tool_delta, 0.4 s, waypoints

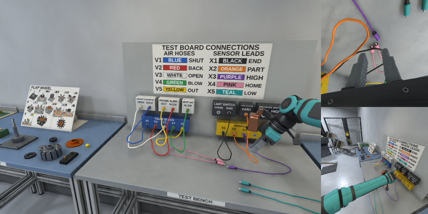R 394 436 715, -46 86 22, -47 -2 -88, 26. Base. Camera 563, 0 33 95, 100 1 0

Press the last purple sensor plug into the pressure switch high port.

R480517570489501476500 B500500500
